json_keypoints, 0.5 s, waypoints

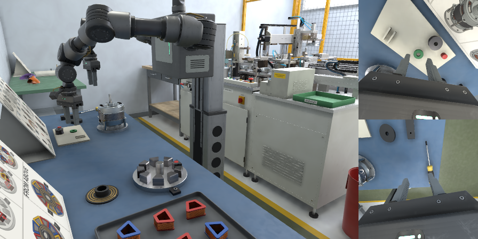R 439 -269 172, 0 1 -100, 26 -97 -1, 50. L 573 15 55, 0 0 -100, 58 -81 0, 42. Base. Camera 595 1175 390, -40 -87 -30, -91 42 -1
{"right": {"points": [439.0, -270.1, 292.2, 430.4, -235.5, 172.3, 448.3, -303.1, 172.0]}, "left": {"points": [572.2, 15.1, 174.9, 590.8, -10.4, 55.0, 554.6, 40.3, 54.8]}, "base": [0.0, 0.0, 0.000]}

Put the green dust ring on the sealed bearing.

{"right": {"points": [439.4, -270.0, 292.3, 430.3, -235.1, 172.6, 448.3, -302.8, 172.0]}, "left": {"points": [572.8, 14.5, 141.9, 591.8, -11.1, 22.1, 555.5, 39.6, 21.7]}, "base": [0.3, 0.0, 0.000]}
